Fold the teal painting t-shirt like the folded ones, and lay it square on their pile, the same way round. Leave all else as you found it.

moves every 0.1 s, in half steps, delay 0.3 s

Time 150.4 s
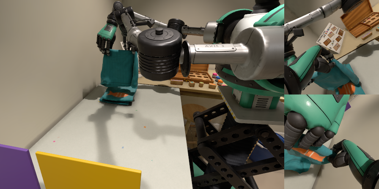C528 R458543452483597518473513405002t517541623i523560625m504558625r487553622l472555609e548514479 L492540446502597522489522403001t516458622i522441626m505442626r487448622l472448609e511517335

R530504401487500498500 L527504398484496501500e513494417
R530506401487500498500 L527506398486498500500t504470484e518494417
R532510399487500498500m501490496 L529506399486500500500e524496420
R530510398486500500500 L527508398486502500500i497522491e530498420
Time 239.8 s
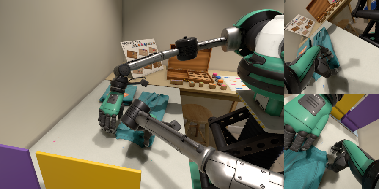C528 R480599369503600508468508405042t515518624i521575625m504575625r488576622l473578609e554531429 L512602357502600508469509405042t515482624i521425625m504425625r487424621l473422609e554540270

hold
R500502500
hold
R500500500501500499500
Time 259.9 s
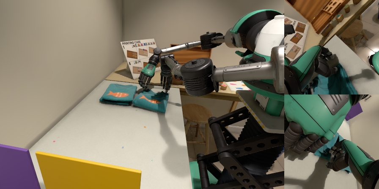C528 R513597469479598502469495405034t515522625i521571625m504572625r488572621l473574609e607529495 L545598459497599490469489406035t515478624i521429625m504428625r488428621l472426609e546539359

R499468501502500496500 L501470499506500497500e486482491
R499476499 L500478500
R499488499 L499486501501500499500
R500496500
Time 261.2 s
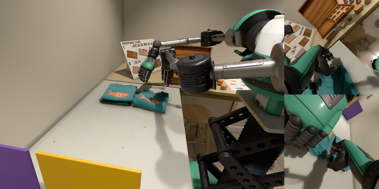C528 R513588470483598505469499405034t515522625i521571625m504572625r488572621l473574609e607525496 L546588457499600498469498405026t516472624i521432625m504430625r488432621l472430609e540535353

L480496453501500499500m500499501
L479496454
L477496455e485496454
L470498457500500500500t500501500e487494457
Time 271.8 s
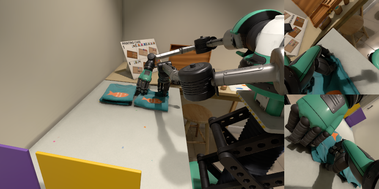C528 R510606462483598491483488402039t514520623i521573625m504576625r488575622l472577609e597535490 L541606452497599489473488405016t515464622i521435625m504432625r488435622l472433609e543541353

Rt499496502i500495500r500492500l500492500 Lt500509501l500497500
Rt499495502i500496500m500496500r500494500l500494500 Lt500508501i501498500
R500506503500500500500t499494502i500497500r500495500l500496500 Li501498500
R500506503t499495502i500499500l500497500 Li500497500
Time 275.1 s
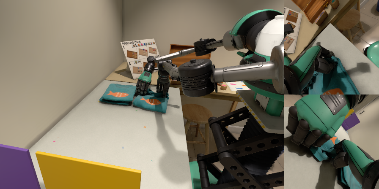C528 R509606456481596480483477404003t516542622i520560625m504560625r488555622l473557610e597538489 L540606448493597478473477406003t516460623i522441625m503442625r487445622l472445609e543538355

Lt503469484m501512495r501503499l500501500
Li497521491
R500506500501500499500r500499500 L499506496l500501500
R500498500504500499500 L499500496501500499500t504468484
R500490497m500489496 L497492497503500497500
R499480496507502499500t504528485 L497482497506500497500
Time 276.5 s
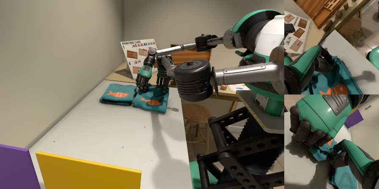C528 R508595454483598493480490403004t516540623i521559626m504559625r488553622l473555610e598532492 L539594446497599489472489405002t516459623i517441626m504444626r487449622l472448609e538537346

R496472484509502497500 L493472484507500496500e488492473
R496478487506500497500e492484500 L495480486506500497500
R496486490504500499500 L497484491504500499500
R497492494 L499492496
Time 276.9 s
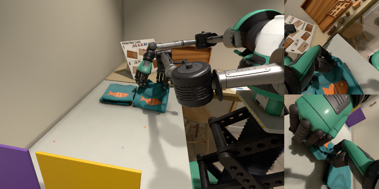C528 R507588451484599501479498402004t516540623i521559626m504559625r488553622l473554610e597528492 L538587442500600497472497404001t516459623i517441626m504444626r487449622l472448609e535537339

Li503523491
hold
hold
Lt503469483r500502499
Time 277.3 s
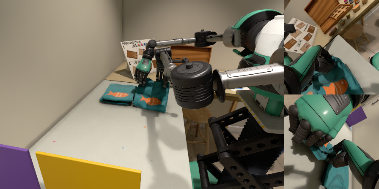C528 R507585450485599504479501402004t516540623i521559626m504559625r488553622l473554610e596526492 L537584441500600499472499404001t516459623i516441626m504444626r487449622l472448609e533535335

Ll501501500
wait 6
R500496497 L500494497
R500492494 L499490493
R500486489503500500500 L497486491503500500500
R499482487 L498484489
R498480483 L498480483503500500500
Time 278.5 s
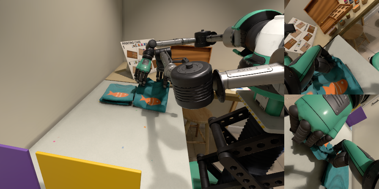C528 R507585450485599504479501402004t516540623i521559626m504559625r488553622l473554610e596526492 L537584441500600499472499404001t516459623i516441626m504444626r487450622l473449609e533535335

R496478481503500500500 L496476481504500499500
R495476480 L494474479
R494472479503500500500 L494474476503500500500
R494470473503500500500 L494472476504500499500
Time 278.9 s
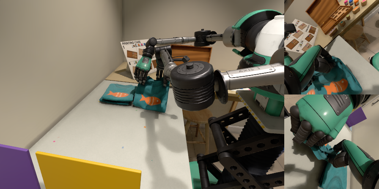C528 R506581447485599505479502402004t516540623i521559626m504559625r488553622l473554610e595525492 L536580438500600501472501404001t516459623i516441626m504444626r487450622l473449609e532535332

R494470470504500499500 L492470474504498499500
R493470469 L492468471504498499500
R491468470503500500500 L493468469
R491466467504500499500 L490468466503500497500m500512494
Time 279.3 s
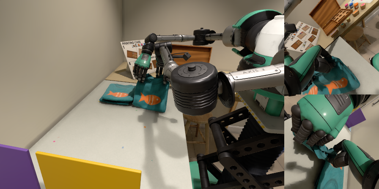C528 R505576442485599508479504402004t516540623i521559626m504559625r488553622l473554610e592523491 L535575434501600504472504404001t516459623i516441626m504444626r487450622l473449609e531534326

R491464464504500499500 L488466464504500499500
R489466461504500499500e472480485 L487464463504500499500
R487464463 L487464463t504468483e498484463
R486466461503500500500 L487466463503498497500e500484462
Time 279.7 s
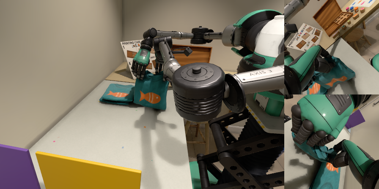C528 R503569436486599510479507403004t516540623i521559626m504559625r488553622l473554610e588521489 L533568427502600507473508404001t516459623i516441626m504444626r487450622l473449609e530532318

R484468460506500500500 L486468464i504523490
R483474461 L483474464503498500500
R481478463 L480476467503498500500i503524490m502511495
R477482467501500501500 L477480470501496499500
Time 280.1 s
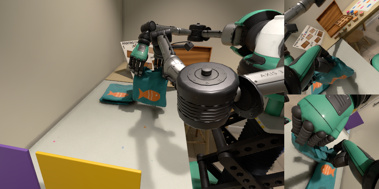C528 R500561427487598513479510403004t516540623i521559626m504558625r488553622l473554610e581517485 L530560419503599510473511404000t516458623i516441626m502445625r487450622l473449609e530530310

R471484469 L473482471501496499500
R466484469501500501500 L467486473501494499500
R461486470503498503500 L464488476501494499500
R460490475 L462492480500494500500r500502500
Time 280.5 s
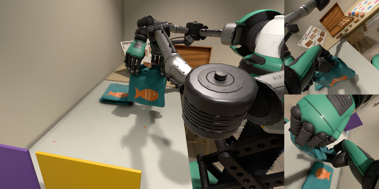C528 R496557419487598515479512403004t516540623i521558626m504558625r488553622l473554610e575515479 L526555412503599513475513404000t519459623i520441626m503446626r487450622l473449609e531529303

R461494479501500501500 L464494485500494500500
R462496483 L464496490500494500500l500501500
R464498487 L465498492500494500500
R465500489 L466498493
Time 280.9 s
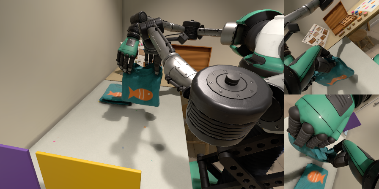C528 R488554413486598516480513403004t516540623i521558626m504558625r488553622l473554610e567514471 L518552407503599514479514403000t519459623i521441626m503446626r487450622l473449609e532528299

R465498489 L465498495499496501500
R468498492501498501500 L468500498499494501500
R470498495e483490464 L470500498e498492504
R473498498e486490467 L475498499500496500500e497492503
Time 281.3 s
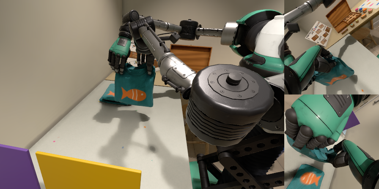C528 R479554410486598517479514403004t516540623i521558626m504558625r488553622l473554610e562513463 L510552405503599514483514402000t519459623i521441626m503446626r487451622l473450609e532528299

R477498496499498501500e488492473 L477498499500496500500
R484500498e488498478 L483500499
R489498500 L487498501501498501500
R494498500 L493498501
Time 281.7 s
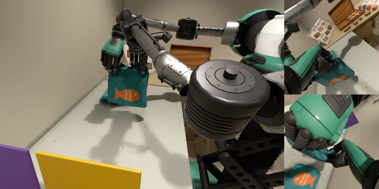C528 R473553409486598517480514403004t516540623i521558626m504558625r488553622l473554610e558512455 L503552404502599514486514402000t519459623i521441626m503446626r487451622l473450609e531526301

L499498499
hold
R500500500
hold
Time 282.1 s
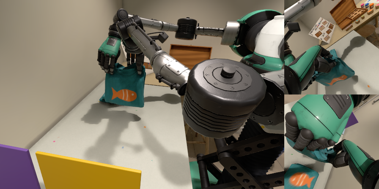C528 R470553409485598516481513403004t516540623i521558626m504558625r488553622l473554610e556511452 L500552404502599514488514402000t519459623i521441626m503446626r487451622l473450609e531526302

hold
hold
hold
hold
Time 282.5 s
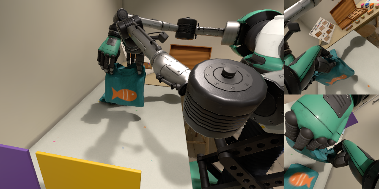C528 R470553409485598516481513403004t516540623i521558626m504558625r488553622l473554610e556511452 L500552404502599514488514402000t519459623i521441626m503446626r487451622l473450609e531526302

hold
hold
hold
hold
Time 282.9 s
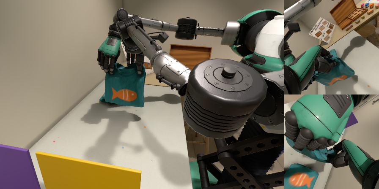C528 R470553409485598516481513403004t516540623i521558626m504558625r488553622l473554610e556511452 L500552404502599514488514402000t519459623i521441626m503446626r487451622l473450609e531526302

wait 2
B505497500
B513492500
B520487500
B525484500
B528482501
B528483501
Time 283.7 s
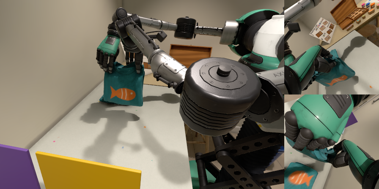C528 R467553411485597517481514403004t516540623i521558626m504558625r488553622l473554610e554511454 L498551406501599514488515402000t519459623i521441626m503446626r487451622l473450609e529526304

B526485500
B520488500
B512492500
hold
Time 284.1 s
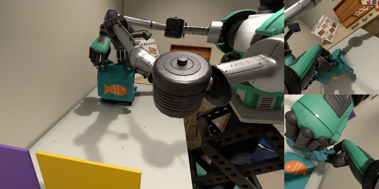C528 R456554422485598516481513403004t516540623i521558626m504558625r488553622l473554610e544511463 L487552417502599514488514402000t519459623i521441626m503446626r487451622l473450609e519526313

R507494496
hold
hold
hold
